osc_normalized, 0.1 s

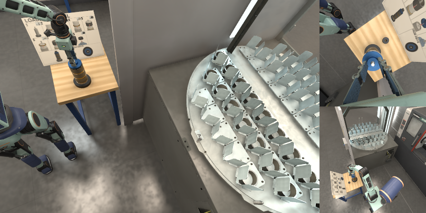R 135 -488 213, 2 2 -100, 91 -42 1, 37. Base. Camera -672 -470 1032, 34 -34 -88, -50 -85 14

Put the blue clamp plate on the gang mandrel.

[-0.002, -0.001, -0.011, 0.000, 0.000, 0.000, 0.61, 0.000, 0.000, 0.000]
